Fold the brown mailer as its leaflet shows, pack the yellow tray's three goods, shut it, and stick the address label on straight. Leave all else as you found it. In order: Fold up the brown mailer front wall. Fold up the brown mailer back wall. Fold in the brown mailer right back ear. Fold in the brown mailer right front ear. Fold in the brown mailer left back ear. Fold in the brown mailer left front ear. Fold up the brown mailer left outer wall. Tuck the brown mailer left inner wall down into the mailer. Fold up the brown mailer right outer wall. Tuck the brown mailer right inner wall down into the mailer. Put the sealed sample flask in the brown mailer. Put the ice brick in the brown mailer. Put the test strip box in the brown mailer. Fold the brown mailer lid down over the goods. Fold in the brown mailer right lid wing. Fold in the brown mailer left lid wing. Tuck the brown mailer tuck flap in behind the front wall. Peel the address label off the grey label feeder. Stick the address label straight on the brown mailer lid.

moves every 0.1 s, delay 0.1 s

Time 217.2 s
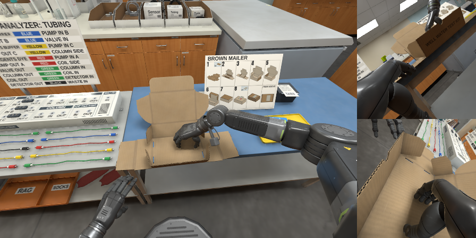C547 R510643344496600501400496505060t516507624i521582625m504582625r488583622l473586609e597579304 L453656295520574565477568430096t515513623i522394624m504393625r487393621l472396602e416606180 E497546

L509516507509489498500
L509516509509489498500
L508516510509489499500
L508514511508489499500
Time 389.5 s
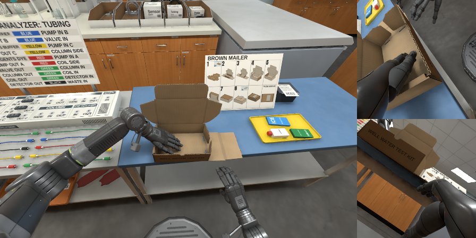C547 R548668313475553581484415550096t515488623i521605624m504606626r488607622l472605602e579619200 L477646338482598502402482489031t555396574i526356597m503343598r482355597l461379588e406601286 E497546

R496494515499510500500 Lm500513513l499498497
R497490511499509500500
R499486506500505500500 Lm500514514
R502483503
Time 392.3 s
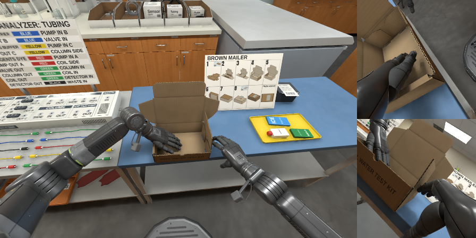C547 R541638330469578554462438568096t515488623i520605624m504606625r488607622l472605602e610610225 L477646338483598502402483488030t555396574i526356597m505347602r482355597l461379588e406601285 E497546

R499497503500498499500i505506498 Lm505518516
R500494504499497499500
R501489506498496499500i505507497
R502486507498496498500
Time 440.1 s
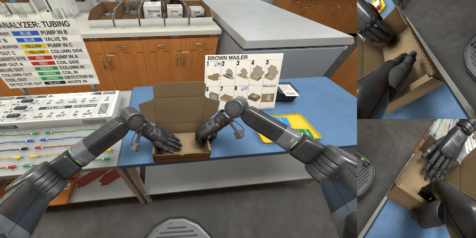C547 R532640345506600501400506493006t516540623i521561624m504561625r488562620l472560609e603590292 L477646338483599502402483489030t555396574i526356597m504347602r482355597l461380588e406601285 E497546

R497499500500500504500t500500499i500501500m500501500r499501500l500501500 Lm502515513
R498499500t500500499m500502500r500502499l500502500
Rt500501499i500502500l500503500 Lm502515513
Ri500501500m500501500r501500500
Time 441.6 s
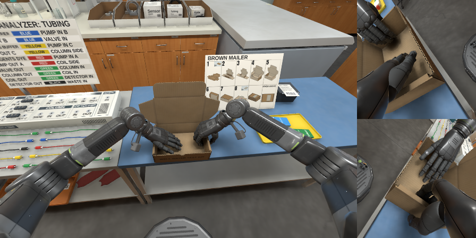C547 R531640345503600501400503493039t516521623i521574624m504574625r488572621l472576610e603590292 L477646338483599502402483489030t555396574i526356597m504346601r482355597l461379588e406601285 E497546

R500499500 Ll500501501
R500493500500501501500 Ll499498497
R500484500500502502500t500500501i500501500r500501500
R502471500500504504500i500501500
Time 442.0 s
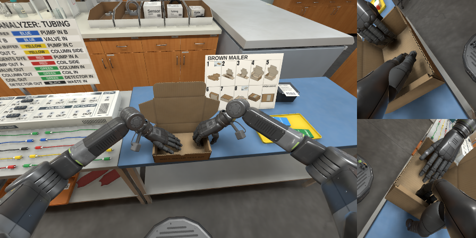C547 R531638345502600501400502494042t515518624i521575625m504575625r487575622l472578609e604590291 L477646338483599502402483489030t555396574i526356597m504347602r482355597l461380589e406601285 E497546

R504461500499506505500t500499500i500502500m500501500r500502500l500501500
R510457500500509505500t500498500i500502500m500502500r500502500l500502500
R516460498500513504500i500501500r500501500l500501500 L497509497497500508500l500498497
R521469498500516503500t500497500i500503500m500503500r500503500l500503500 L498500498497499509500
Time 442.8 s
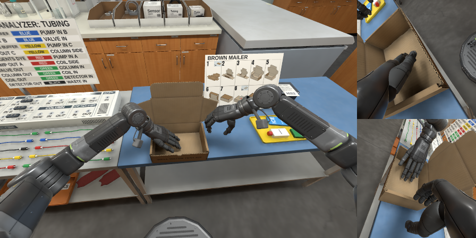C547 R544616344493600503404493527051t515514625i521580625m504580625r487580622l473582609e619580280 L476640337476597497404475486022t555396574i526356597m506361616r482355597l461380588e408597289 E497546

R540489501501517501500t500499500i500501500m500501500r500501500l500501500 L492469498500499501500m499488489
R542491501501518501500t500495500i500504500m500504500r500505500l500504500 L486472497500500499500m498485486
R542493501500517501500t500499500i500501500m500501500r500501500l500501500 L483474496500500498500m498488488
R543494501500517501500t500495500i500505500m500505500r500505500l500503500e518477472 L479477496500500498500
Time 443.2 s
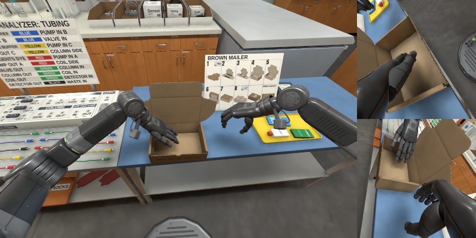C547 R560612345492600506413491549057t515511625i521583625m504583625r487584622l472586609e628573269 L473628337474597497405474485028t555396574i526356597m505350606r482355597l461380588e404593290 E497546

R544495501500518501500t500499500i500501500m500502500r500501500l500501500e517474471 L477480495500500497500m500498498
R542496501501518501500t500495500i500505500m500505500r500505500l500504500 L474483494500499497500
R540497501501517501500t500498500i500502500m500502500r500502500l500502500 L471487492500497497500
R539498502501517500500t500496500i500504500m500504500r500504500l500503500 L470490491500497497500
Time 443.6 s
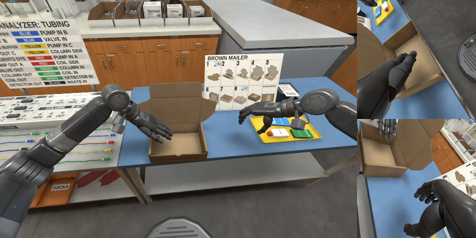C547 R577611346492599508427489568064t515508625i521586626m504587625r487587622l472589609e634564258 L464621336478598497404478484030t555396574i526356597m504347602r482355597l461380588e396590285 E497546

R539498502500517500500i500502500m500502500r500502500 L470492491501497496500
R538499503500518500500t500497500i500503500m500503500r500503500l500503499 L470493492501497496500
R538498504500518500500l500503499 L469494493500497497500
R538498506500518499500t500497500i500502500m500502500r500502500l500504499 L469495493500497497500
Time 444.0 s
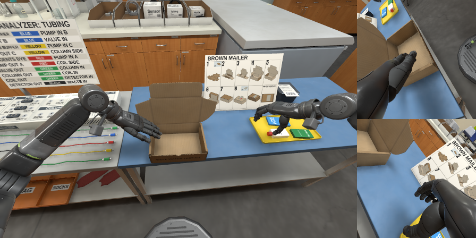C547 R592611347493599510445488583071t515504625i521590626m504590625r487590622l473591609e636557252 L453618332483599498404483480030t555396574i526356597m504347602r482355597l461379588e387588277 E497546

R537498508500517499500i500502500m500502500r500502500 L470496492500497497500
R537500509500517499500t500497500i500502500m500502500r500502500l500502499 L470498490501496496500
R537501509500517500500i500502500m500502500r500502500l499503499 L470499488501495496500
R537502510500517500500t500498500i500502500m500502500r500502500 L471500486501494496500
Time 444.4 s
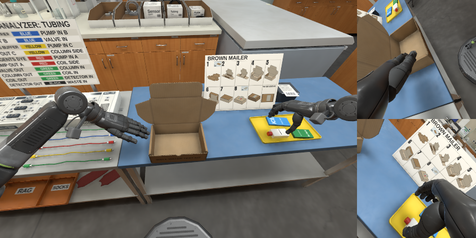C547 R608611351496599511466489594076t515501625i521592626m504592625r487593622l473592608e637554250 L441617329488599498404488475030t555396574i526356597m504347602r482355597l461379588e378586266 E497546

R537503511500518499500t500498500i500502500m500502500r500502500l499504499 L472501485501494497500
R537504512500518499500t500498500i500502500m500503500r500502500 L480501489500495498500
R537504512500518499500t500498500i500502500r500502500l500502499
R532503511500515500500
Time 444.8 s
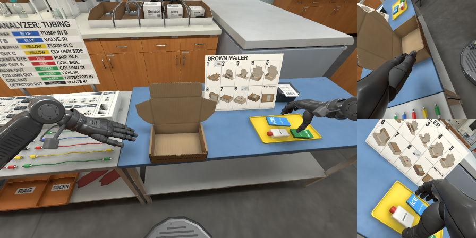C547 R623612355499599511490489599081t515499625i521594626m504595625r487595622l472595607e636556251 L433617325492600498406492468030t555396574i526356597m504347602r482355597l461379588e373582258 E497546

R525503509500511500500
R515501505500506499500
hold
R500499500501501499500
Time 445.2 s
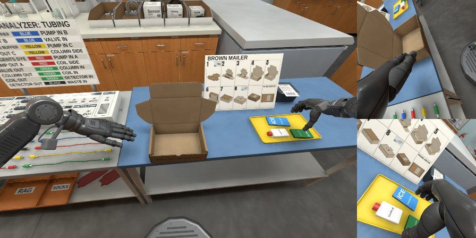C547 R631613358501599511503489599083t515498625i521595626m504596625r487596622l473595607e636558253 L433617324492600498406492468030t555396574i526356597m504347602r482355597l461379588e373582257 E497546

Ll500501501
R499499499500500500500 Ll499498497
hold
Ll499497496
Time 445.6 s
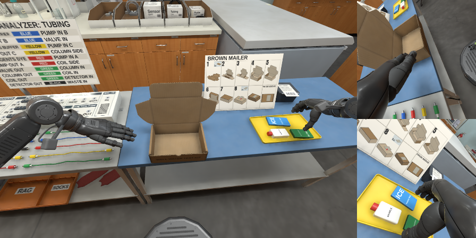C547 R632613358501599511503489599083t515498625i521595626m504596625r487596622l473595607e636558253 L433617325492600498406492468030t555396574i526356597m504347602r482355597l461380589e373582258 E497546

R498501501m500499500r500498500l500501500
R495506503499499500500t500506500i500498500m500498500
R491512505498498500500t500503500i500497500m500496500r500497500l500497501
R488520507497496500500t500504500i500496500m500495500r500496500l500497501
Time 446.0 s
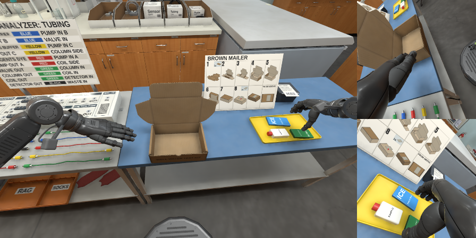C547 R630616359501600510502490599077t515502625i521594626m504594625r487594622l473595607e635560254 L433617325492600498406492468030t555396574i526356597m504347602r482355597l460380589e373582258 E497546

R487525508496495500500t500503500i500496500m500495500r500496500l500494502
R488528508495495500500i500496500m500495500r500496500l500494501
R490528506496496499500t500503500i500496500m500495500r500495500l500494501
R493528504497497499500t500503500i500496500m500495500r500495500
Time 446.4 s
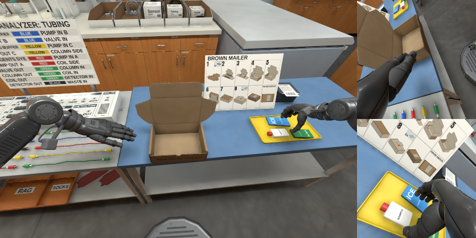C547 R626626362500600504496496600069t515504625i521589626m504587625r487589622l473587609e633568260 L433617324492600498406492468030t555396574i526356597m504347602r482355597l460380589e373582257 E497546

R496529501498498500500t500503500i500496500m500495500r500495500
R498530500t500503500i500496500
R499528499t500503500i500496500r500498500
R499522500t500504500e498506503
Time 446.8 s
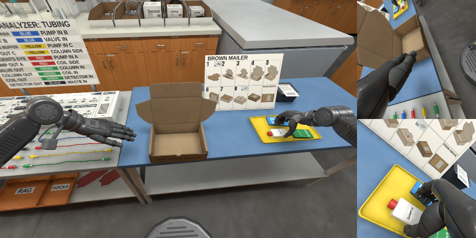C547 R625638362500600502494498600061t515508625i521584626m504583625r487584622l473586609e630574262 L433617325492600498406492468030t555396574i526356597m504347602r482355597l460380589e373582257 E497546

R500515499t500503500i500499500m500499500e499503502
R500506500t500500499m501500500
Rt500502500i500499500m500499500
R499499500t500501500i500500499m500501500
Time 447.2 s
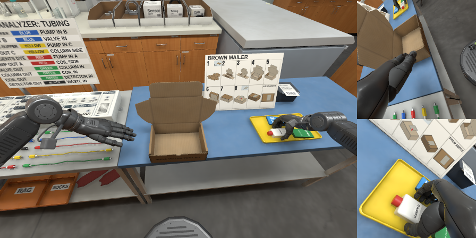C547 R625642362500600502494498600057t515511624i521582626m504582625r487584622l473586609e630574263 L433617324492600498406492468030t555396574i526356597m504347602r482355597l460380588e373582257 E497546

Rt500501500i500500499
Ri500501500
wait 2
R499498499
hold
Ll500498497
hold
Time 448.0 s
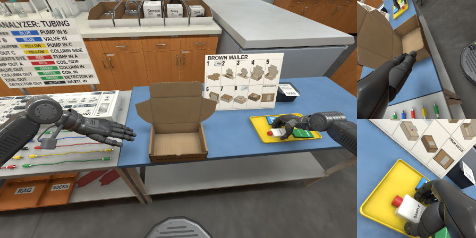C547 R625642362500600502494498600057t515511624i521583625m504583625r487584622l473586609e630574263 L433617324492600498406492468030t555396574i526356597m504347602r482355597l461380588e373582257 E497546

hold
R500500498t500505500i500495500m500496500r500496500l500495500
Rm500495500r500495500
R499500498t500505500i500495500m500495500r500495500l500495500
Rt500504500i500495500m500495500r500495500l499495500
Rt500504500i500495500m500495500r500495500l499495500
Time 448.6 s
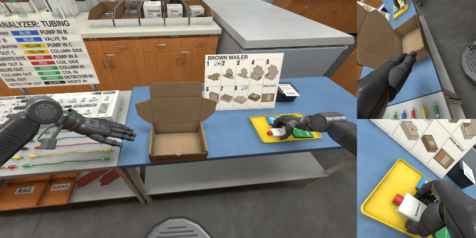C547 R624642361500600502494498600046t515516624i521577625m504577625r487578622l473579609e630574262 L433617324492600498406492468030t555396574i526356597m504347602r482355597l461380588e373582257 E497546

Rt500504500i500495500m500495500r500495500l500495500
R500499499t500499500i500499500m501500500r500494500l500495500
Rt500507499i500497499m500500499r500496500
Rt500514498i500495499m500498499r500498499
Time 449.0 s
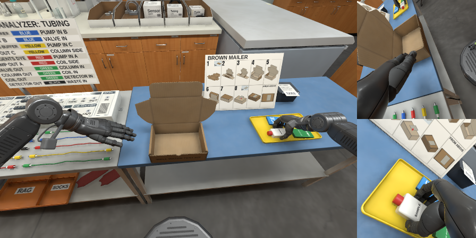C547 R625642361500600502494498600044t516516624i521575625m504575625r487573622l472573609e630574262 L433617324492600498406492468030t555396574i526356597m504347602r482355597l461380588e373582257 E497546

Rt501519497i500492499m500496499r500498499
R499498500
R498490500t500518496i500490498m500495499l500498500
R497480500
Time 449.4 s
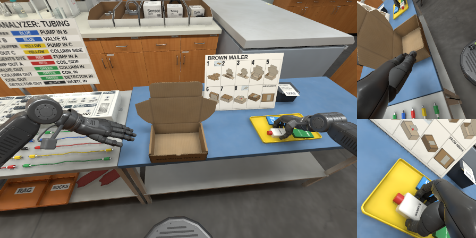C547 R624641361500600502494498600042t516519624i521575625m504575625r487574622l472573609e630573262 L433617324492600498406491468030t555396574i526356597m504347602r482355597l461379588e373582257 E497546

R495467498501499500500
R491461495500497500500
R483462491500492500500
R475468487500487500500
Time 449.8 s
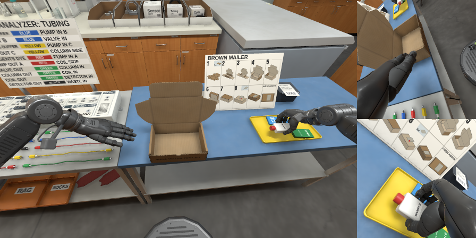C547 R621628360500600503489497599041t516518624i521574625m504574625r487573622l472572609e633567259 L433617324492600498406491468030t555396574i526356597m504347602r482355597l461379588e373582257 E497546

R467475485500484500500
R461480485500484500500t499517497l501499500
R457485485500485500500
R456487485500486500500
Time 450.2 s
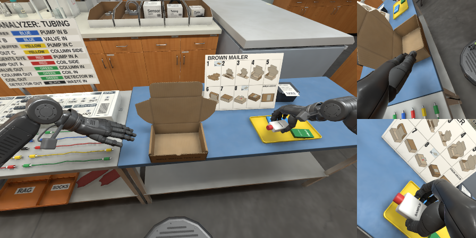C547 R607620354500600503469497595041t516518624i521574625m504574625r487573622l473572609e634563256 L433617324492600498406491468030t555396574i526356597m504347602r482355597l461379588e373582258 E497546

R457490486499485501500
R460492487499484501500
R463495489500483501500
R465496490500482500500
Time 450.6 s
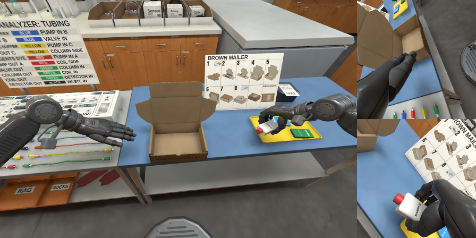C547 R591617349499600503450497586041t516518624i521574625m504574625r487573622l473572609e634564257 L433617324492600498406492468030t555396574i526356597m504347602r482355597l461379588e373582258 E497546

R465496491500482500500t498518497r501498500
R464495491500482500500 Ll500501501
R462496492500482500500 Ll500498497
R462496493500482500500
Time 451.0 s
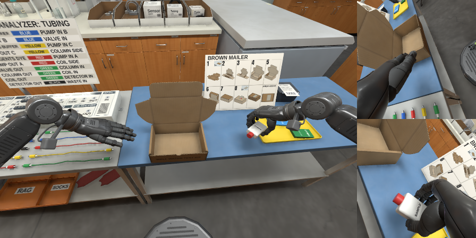C547 R577616345499600503430497571041t515518625i521574625m504574625r488574622l473572609e632568261 L433617324492600498406492468030t555396574i526356597m504347602r482355597l461381589e373582258 E497546

R462498494500482500500e491512519
R463499493499482501500
R462499494499482501500
R461499495500483500500 Ll499498497
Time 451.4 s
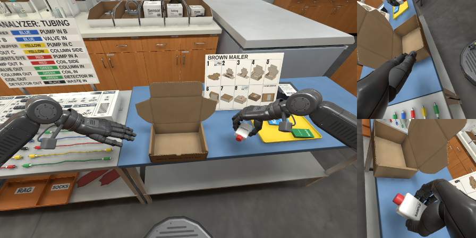C547 R564615343498600502416497555041t515518625i521574625m504574625r488574622l473572609e630571267 L433617324492600498406492468030t555396574i526356597m504347602r482355597l461379588e373582257 E497546

R459499497500483500500
R457500499500484500500
R455500500500485501500
R453500500500486500500
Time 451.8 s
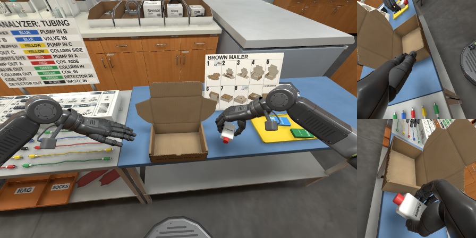C547 R546615342498600501405497532041t515518625i521574625m504574625r488574622l473572609e620580280 L433617324492600498406491468030t555396574i526356597m504347602r482355597l461380588e373582257 E497546

R454500500500487500500r500497499l499499500
R454501501500487500500
R455502502501487500500
R454503503501486501500
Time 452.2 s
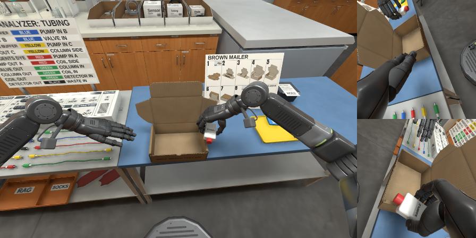C547 R528616343498600501401498514041t515518625i521574625m504574625r487573622l472572609e608584292 L433617324492600498406492468030t555396574i526356597m504347602r482355597l461380588e373582257 E497546

R458505504500485501500
R463509505500484500500
R473520507500489500500
R483531508
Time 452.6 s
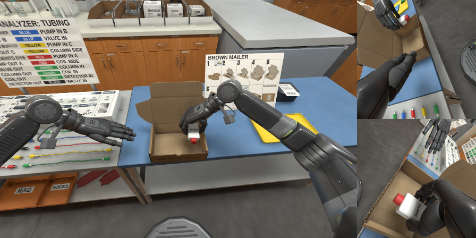C547 R513620345498600500400498495041t515518625i521574625m504574625r487573622l472572609e594587300 L433617324492600498406492468030t555396574i526356597m504347602r482355597l461380588e373582257 E497546

R493541505e489513497
R498542502
R500536500501500500500
R499527499
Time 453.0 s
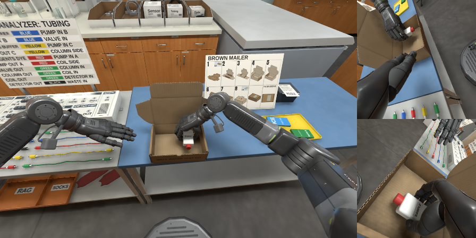C547 R510637347497600500400497494041t515518625i521574625m504574625r487573622l472572609e590593299 L433617324492600498406492468030t555396574i526356597m504347602r482355597l461379588e373582257 E497546

R499514500
Rt500518496i499491499r500498500l501498500
hold
hold
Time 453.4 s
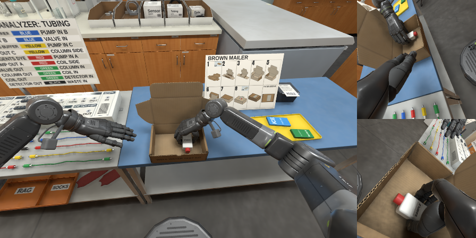C547 R510641347497600500400498494041t515518624i521574625m504574625r487573622l472572609e590595298 L433617324492600497406492468030t555396574i526356597m504347602r482355597l461379588e373582257 E497546

hold
hold
R502499498
R503499498
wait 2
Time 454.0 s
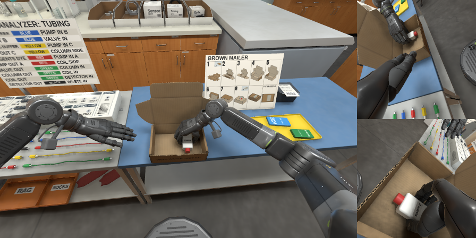C547 R511641347497600500400498494041t515518624i520574625m504574625r487573622l472572609e590595298 L433617324492600497406492468030t555396574i526356597m504347602r482355597l461379588e373582257 E497546

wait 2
R500501499
R500502499 Ll500501501
R501503499 Ll500498497
R501502499
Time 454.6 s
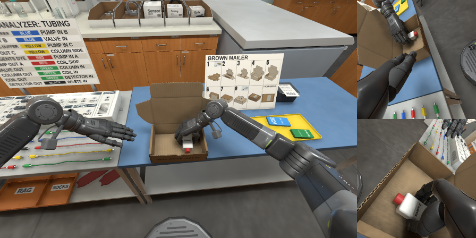C547 R510642347497600500400497494041t515518624i520574625m504574625r487573622l472572609e590595298 L433617324492600497406492468030t555396574i526356597m504347602r482355597l461380588e373582257 E497546

R501502499
R501502499
hold
Ll499498497
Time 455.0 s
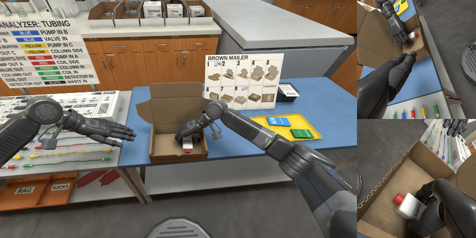C547 R511643347497600500400497494041t515518624i520574625m504574625r487573622l472572609e590596298 L433617324492600498406492468030t555396574i526356597m504347602r482355597l461379588e373582257 E497546

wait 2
Rt499509499i500495500m500498500r500499500l500499500
Rt500499500i500499500m500499500r500499500l501500500
Ri500501500m500501500r500501500l500501500
Rt500499500i500502500m500502500r500502500l500502500
Rt500499500i500503500m500503500r500503500l500503500
Rt500498500i500503500m500503500r500504500l500503500
Rt500493500i500507500m500507500r500509500l500510500
Rt500494500i500507500
